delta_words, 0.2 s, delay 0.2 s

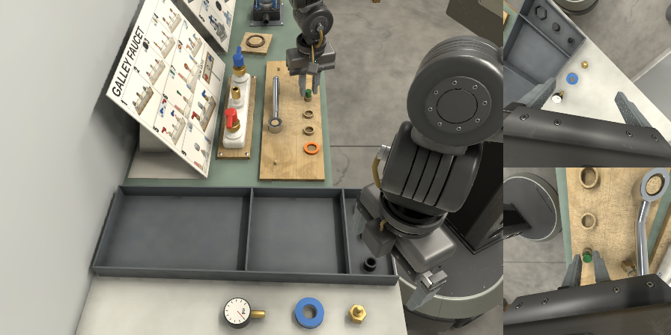R 99 714 814, 0 100 0, -98 0 -18, 21. L 147 522 242, 0 100 0, 43 0 -90, 110. Camera 761, -5 78 62, 100 7 0

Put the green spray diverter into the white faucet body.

R up 1 close 10 L right 0 tipaway 0
